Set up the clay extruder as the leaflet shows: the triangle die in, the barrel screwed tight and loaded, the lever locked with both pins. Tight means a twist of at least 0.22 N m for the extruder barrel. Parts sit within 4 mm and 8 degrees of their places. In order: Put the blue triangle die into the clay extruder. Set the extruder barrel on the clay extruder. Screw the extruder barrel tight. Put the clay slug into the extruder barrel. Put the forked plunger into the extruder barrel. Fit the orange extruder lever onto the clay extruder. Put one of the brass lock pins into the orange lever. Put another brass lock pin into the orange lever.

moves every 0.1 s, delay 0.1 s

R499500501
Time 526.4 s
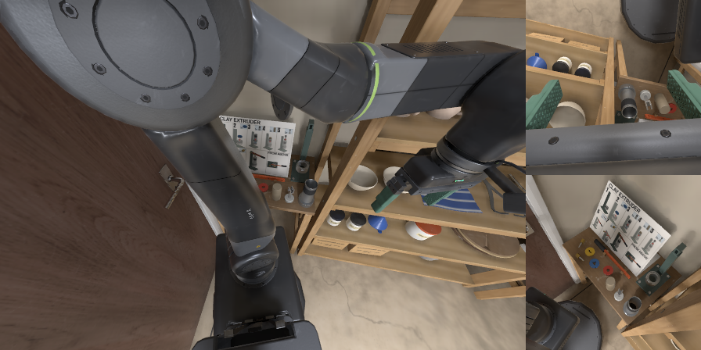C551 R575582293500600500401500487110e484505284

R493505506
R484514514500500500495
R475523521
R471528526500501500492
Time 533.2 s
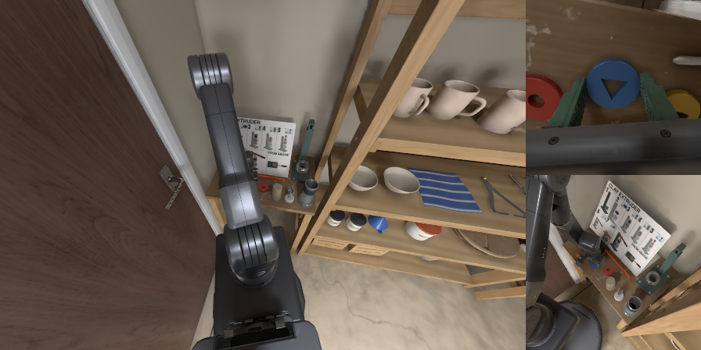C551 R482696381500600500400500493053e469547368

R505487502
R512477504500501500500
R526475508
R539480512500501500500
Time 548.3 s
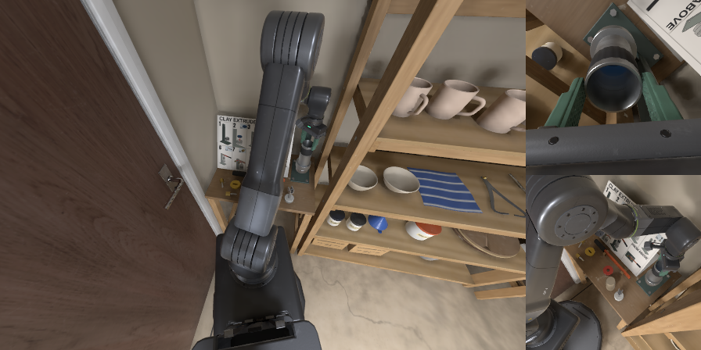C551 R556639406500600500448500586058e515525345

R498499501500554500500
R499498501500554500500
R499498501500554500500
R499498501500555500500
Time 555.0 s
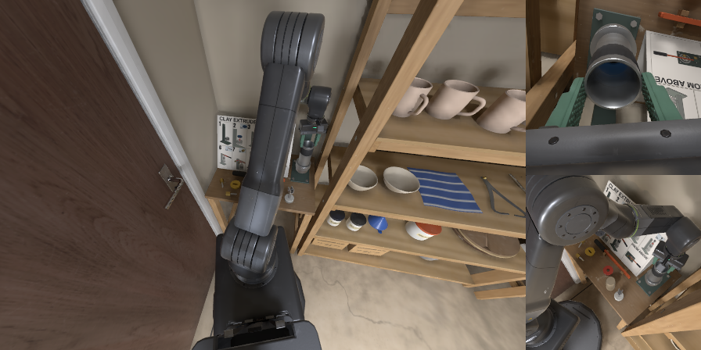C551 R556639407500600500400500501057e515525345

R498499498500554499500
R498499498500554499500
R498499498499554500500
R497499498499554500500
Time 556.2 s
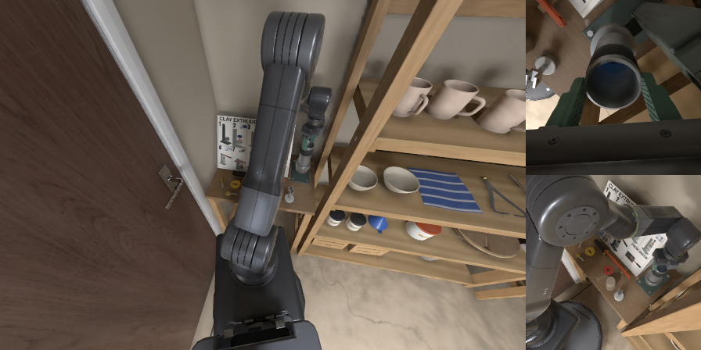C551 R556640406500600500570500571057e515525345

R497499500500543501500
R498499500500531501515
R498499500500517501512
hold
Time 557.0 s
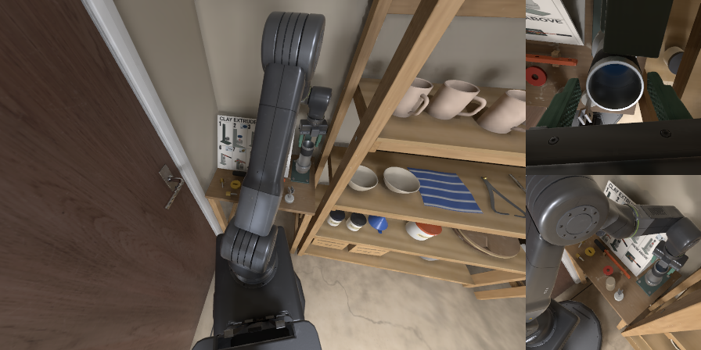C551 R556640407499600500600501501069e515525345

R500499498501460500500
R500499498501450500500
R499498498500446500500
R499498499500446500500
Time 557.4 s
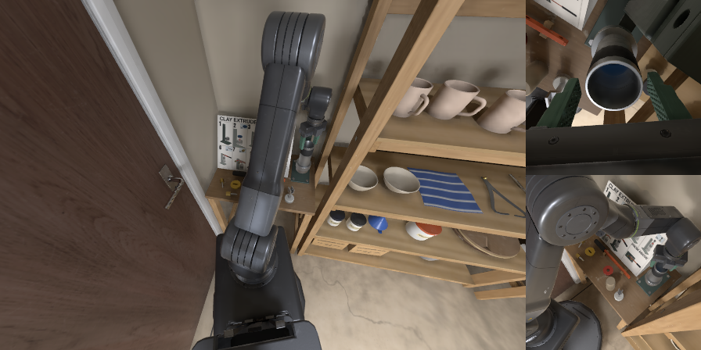C551 R556640407499600500584501554069e515525345

R499499499500446500500
R499499499500446500500
R499499499500446500500
R499499499500445500500
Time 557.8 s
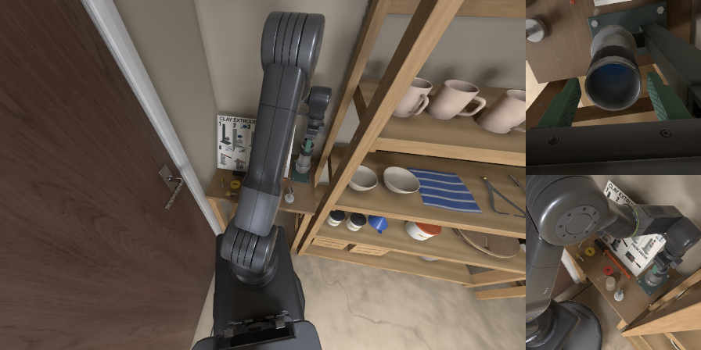C551 R556640407500600499519501598069e515525345

R499499499500445500500
R499499499500446500500
R499499499500446500500
R499499498500446500500
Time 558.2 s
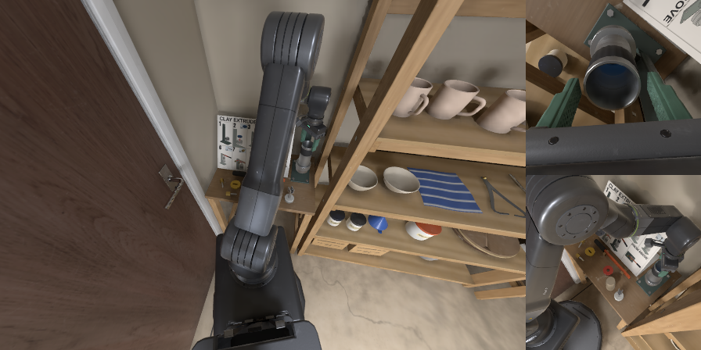C551 R556640407500600499442501581069e515525345

R500498498500446500500
R500498499500446500500
R499498499500446500500
R499499499500446500500
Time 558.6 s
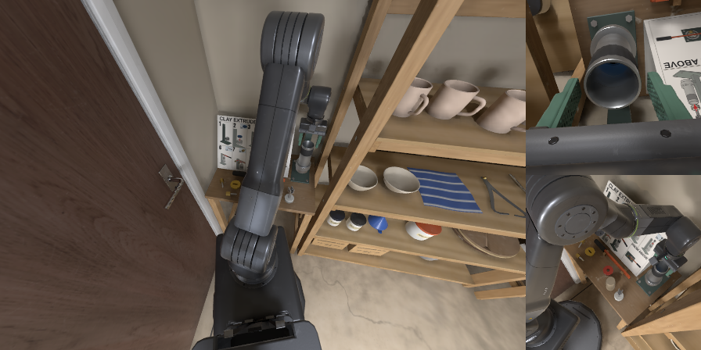C551 R556639406500600499401501514069e515525345

R499499499501445500500
R499499499501445500500
R499499498500446500500
R499499499500446500500
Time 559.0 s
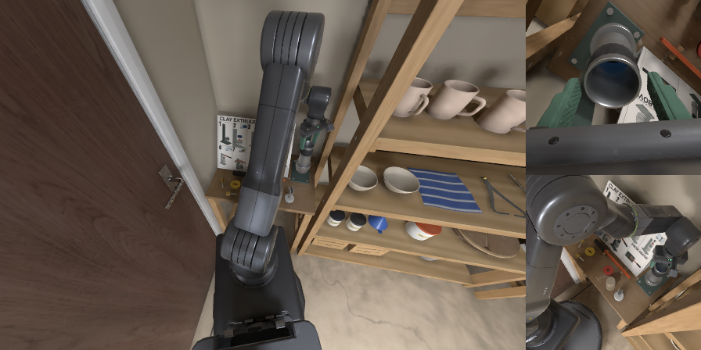C551 R556639407500600500422501437069e515525344

R499499499500446500500
R499498499500448500500
R499498499501457500500
R499499499501469500500
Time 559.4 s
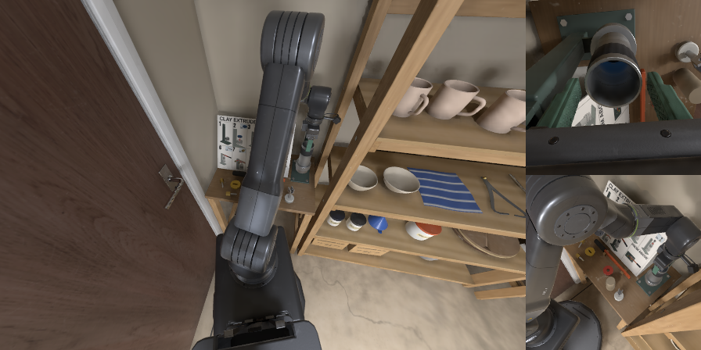C551 R556639407500600500481500402069e515525344

R500499498500483499500
hold
hold
R499499499500500500460
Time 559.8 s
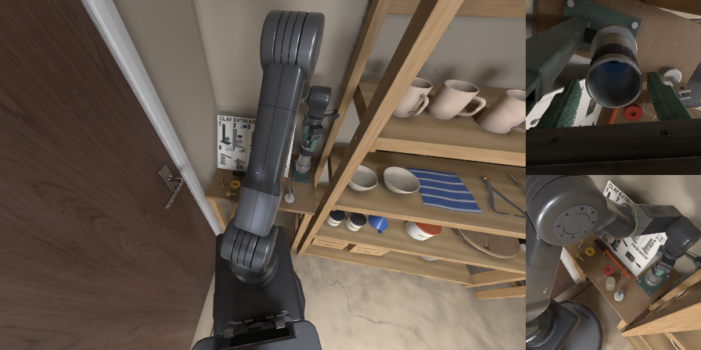C551 R556639407500600500520500402069e515525344

R499499499500500500460
R499499499501501500460
hold
R499499500500500500460
R499499500500500500490
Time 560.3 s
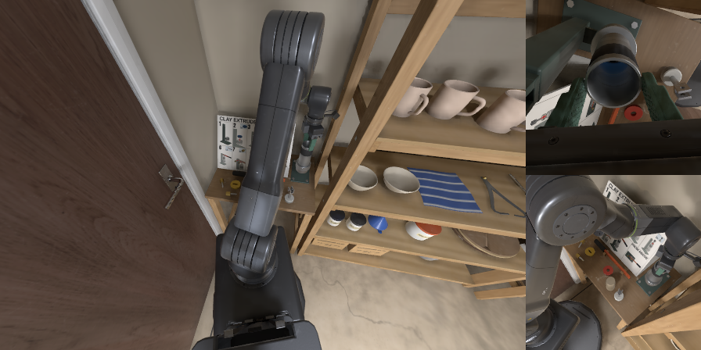C551 R556639407500600500520500402058e515525344

R499499500500500500490
R499499500500500500490
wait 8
R499499500501513500500
R499499500501528500500
R500499499501541500500
R500499499501550500500
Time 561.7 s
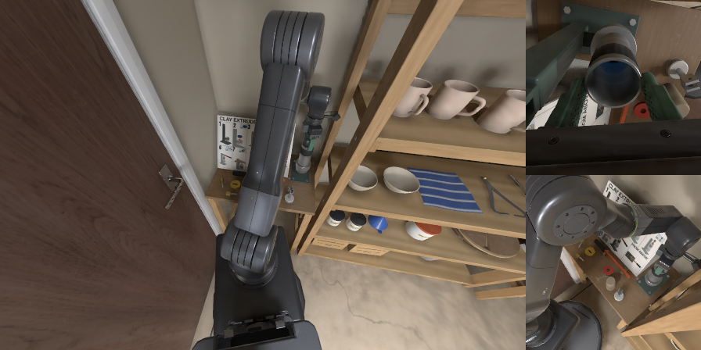C551 R556639407500600500500500400058e515525344

R500499499501554500500
R499499499500554500500
R499499499500554500500
R499499499500554500500
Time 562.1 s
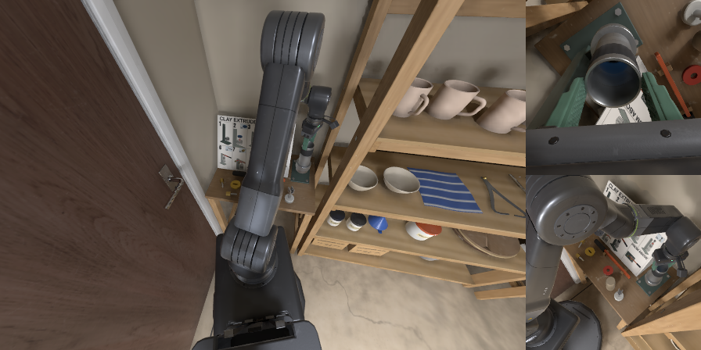C551 R556639407500600500430500428058e515525344

R499500498500554500500
R499500498500555500500
R499500498500555500500
R499500497500554500500
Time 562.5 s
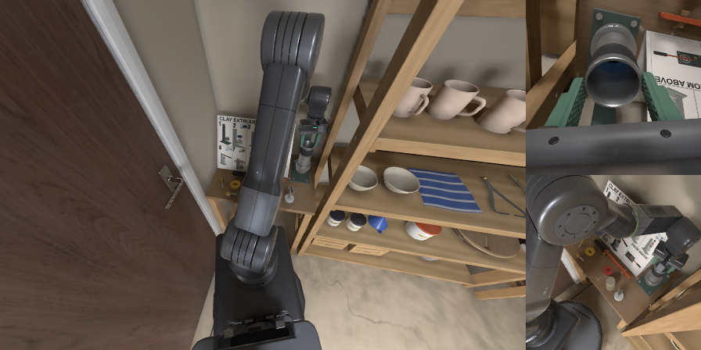C551 R556639407500600500400500502058e515525344

R498500497500554500500
R498500498499554500500
R498500498499554500500
R498500498500554500500
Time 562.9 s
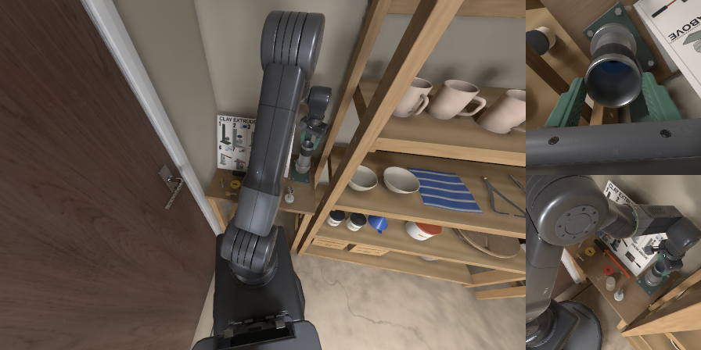C551 R556639407500600500432500573058e515525345

R497500498500555500500
R497499498500555500500
R497499499500554501500
R497499499500554501500
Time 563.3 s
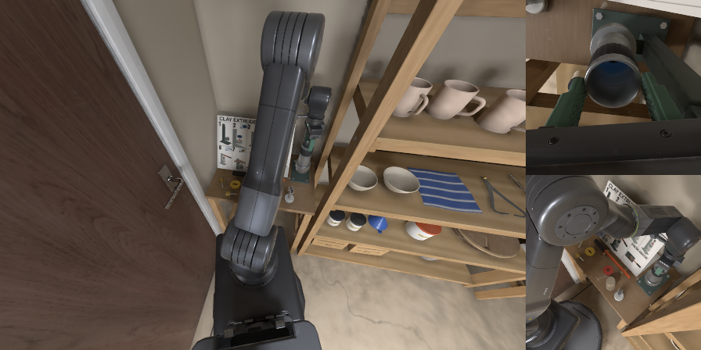C551 R556639406500600500497500600058e515525345

R497499499500554501500
R497500499500554500500
R497500499500554501500
R497500500500552501500
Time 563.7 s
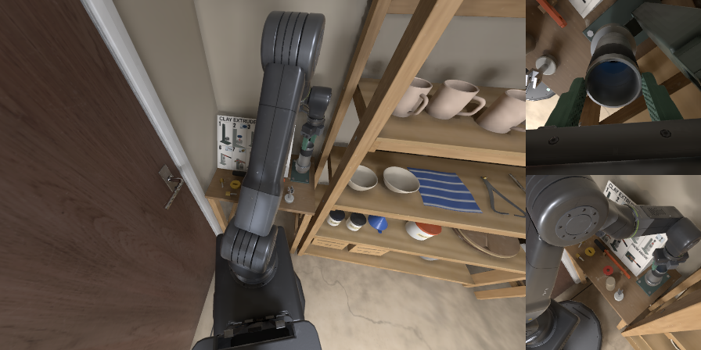C551 R556640406500600500577500564058e515525345

R497499500500543501500
R497499500500531501514
R497499500500517500511
hold
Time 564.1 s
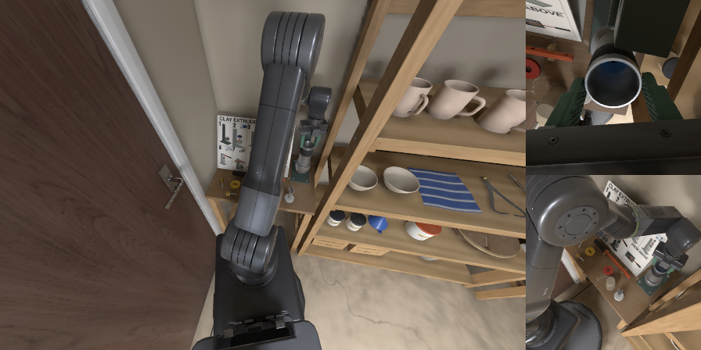C551 R556640406500600500600500505058e515525345

hold
hold
hold
R500499499501498500500
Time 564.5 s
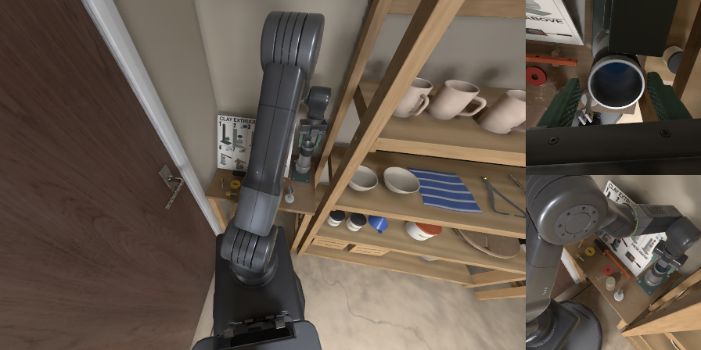C551 R556640407500600500600500500069e515525345

R500499499501487500500
R499499498500473500500
R499499498500459500500
R499499499500450500500
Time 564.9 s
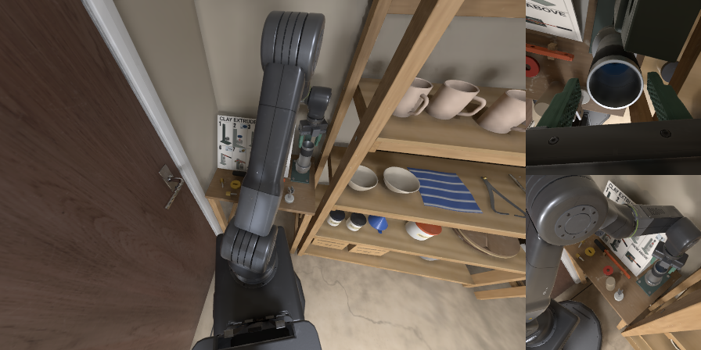C551 R556640407500600500599500514069e515525345

R499499499500447500500
R499499499500446500500
R500499499500446500500
R500499499500446500500
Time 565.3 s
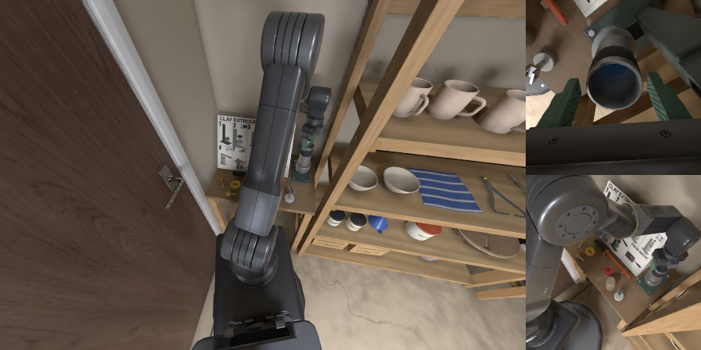C551 R555640407500600500556501583069e515525345

R499499498500445500500
R499499498500445500500
R499498499500446500500
R499498499500446500500
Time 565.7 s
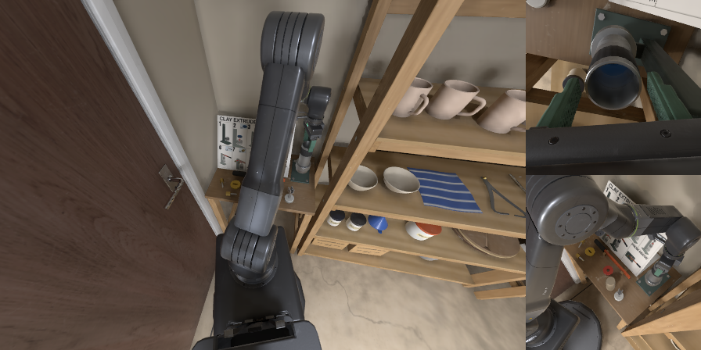C551 R556640406500600499478501598069e515525345

R499499499500446500500
R500499498500446500500
R500499498500446500500
R499498498500446500500
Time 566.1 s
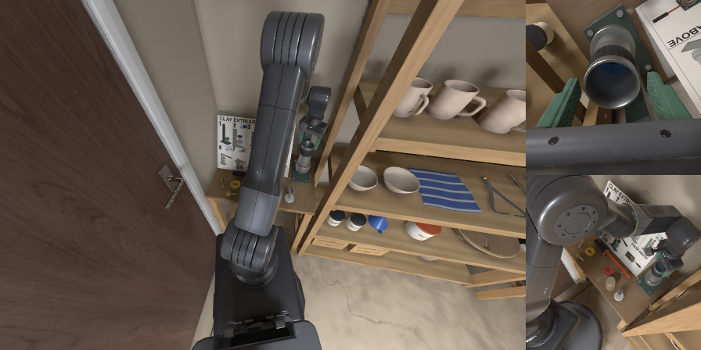C551 R556639406500600499414501552069e515525345

R499499499500446500500
R499499499500445500500
R499499499500445500500
R499498499501446500500
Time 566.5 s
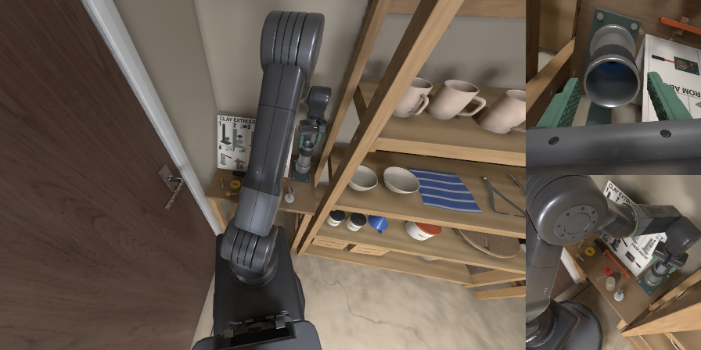C551 R556639406500600500404500473069e515525345

R499499499501446500500
R500499499500446500500
R499499499500446499500
R499499499500448500500
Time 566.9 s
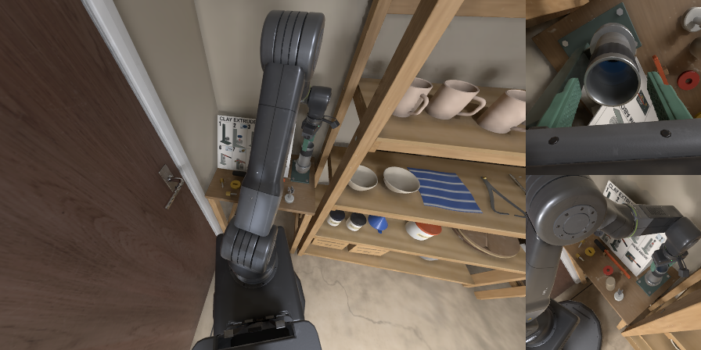C551 R556639407500600500453500412069e515525344

R499499498500457500500
R500499499501469500500
R500499499501483500500
hold
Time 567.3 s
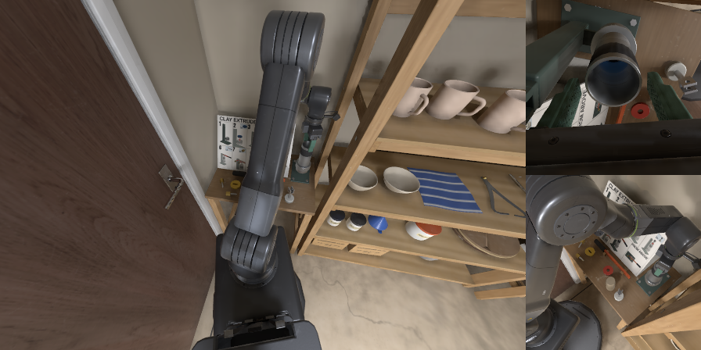C551 R556639407500600501515501401069e515525344

hold
R499499499500500500460
R499499498500500500460
R499499498500500500460
hold
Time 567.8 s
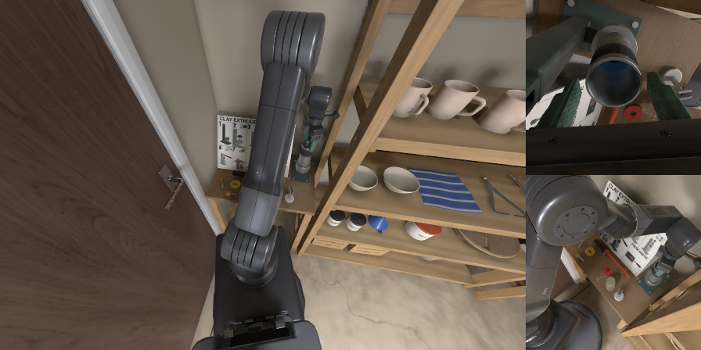C551 R556639407500600501520501402069e515525344

hold
R499499499500501500490
R499499499500501500490
R499499499500500500490
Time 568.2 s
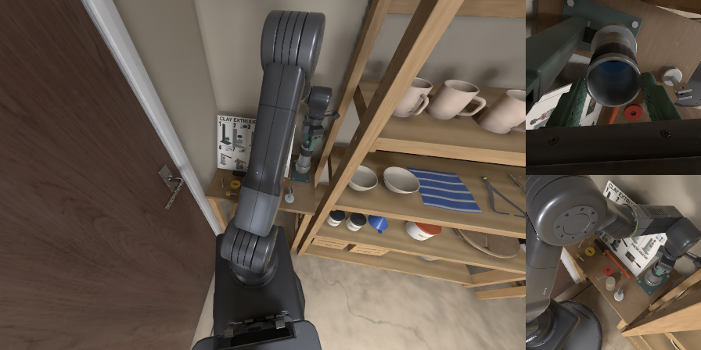C551 R556639406500600501520501402057e515525344

hold
hold
R499499499500513500500
R499499499500528500500
R499499499500541500500
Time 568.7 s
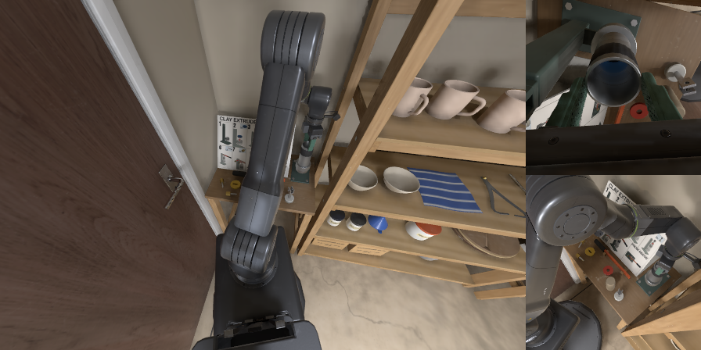C551 R556639407500600501506501400057e515525344

R499499499500549500500
R499499499500553500500
R499498499500553500500
R499499499500553500500
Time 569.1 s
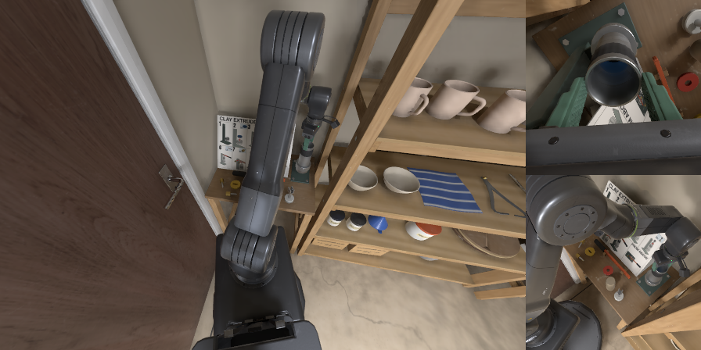C551 R556639407500600501446501416057e515525344

R499499498500554500500
R499499498500554500500
R499499498500554500500
R499499498500554500500
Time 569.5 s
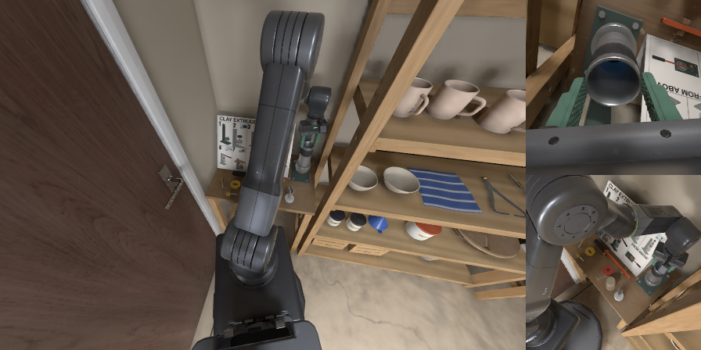C551 R556639406501600500401501490057e515525344

R499499498500553500500
R499499498500553500500
R499499498500554500500
R498499498500554501500
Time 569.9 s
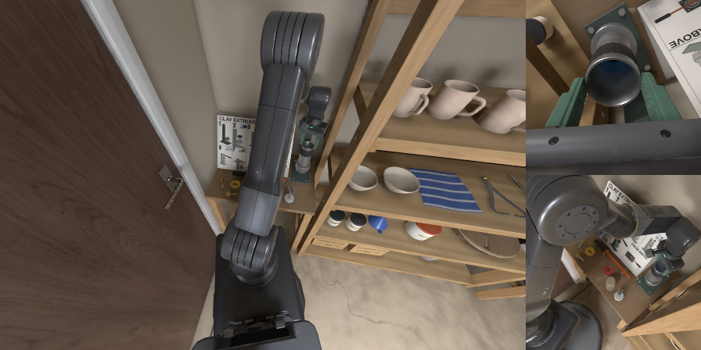C551 R556640406501600500423501564057e515525344

R498499498500552501500
R498499498500543501500
R498499498500532500500
R498499498500525500500
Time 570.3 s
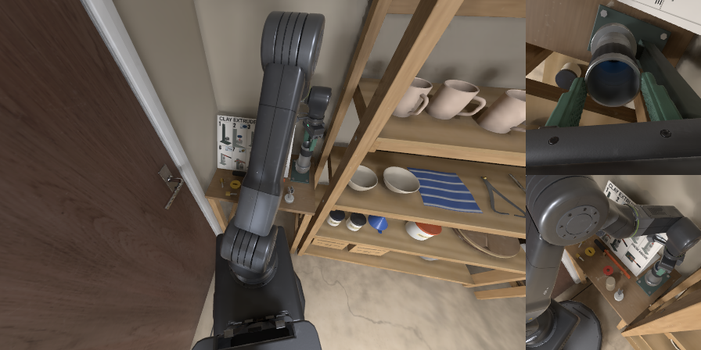C551 R556640406500600499482501598057e515525345

R498499498500521501500
R498499498500520501500
R498499498500520500500
R498499498500520500500
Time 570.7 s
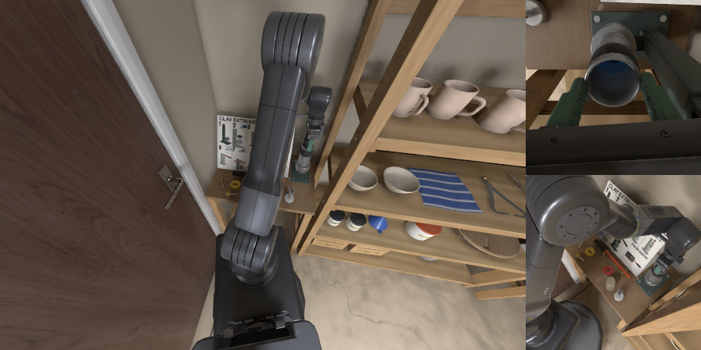C551 R556640406500600499515501599057e515525345

R498499498500520500500
R498499498500520500500
R498499498500520500500
R498499498500520500500
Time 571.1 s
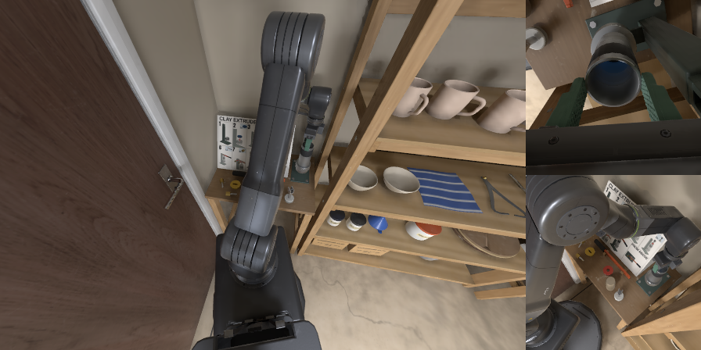C551 R556640406500600499540501592057e515525345

R498499498500520500500
R498499498500520500500
R498499498500520500500
R498499498500515500500
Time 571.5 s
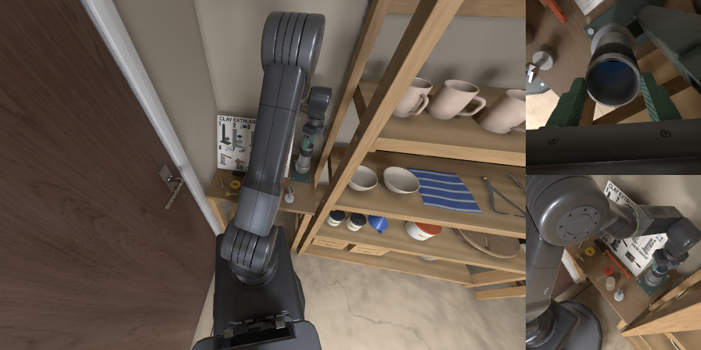C551 R556640406500600499567501574057e515525345

R498499498500510500500
R499499499500500500500
hold
R499499498500498500500
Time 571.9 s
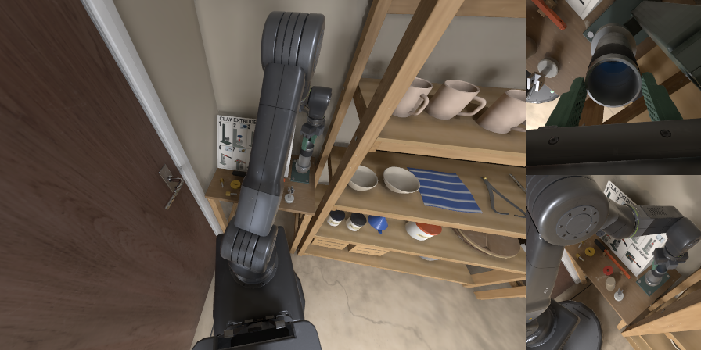C551 R556640406500600499573500569057e515525345

hold
hold
R499499499500499500514
R499499499500499500511
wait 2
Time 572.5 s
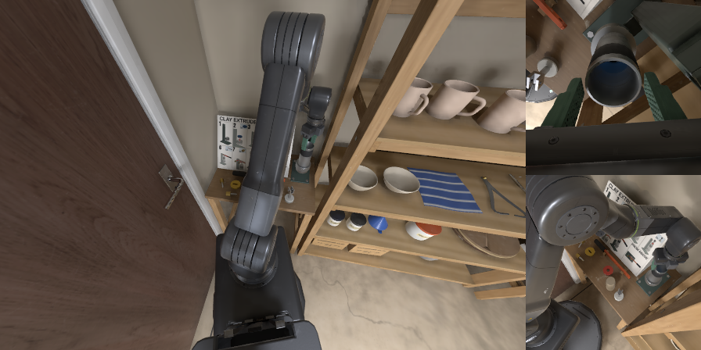C551 R556640406500600499572500569071e515525345

hold
hold
R493490493
R485482485500499500500
R474483476500498500503
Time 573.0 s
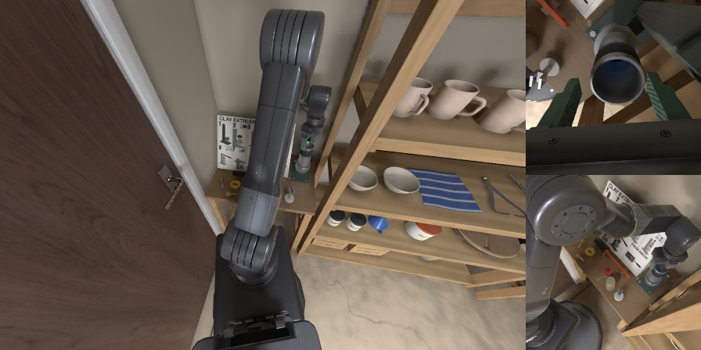C551 R554637405500600499572501570068e514524343

R467492470500497500500
R465504468
R466514469500498500497
R469523471500498500500
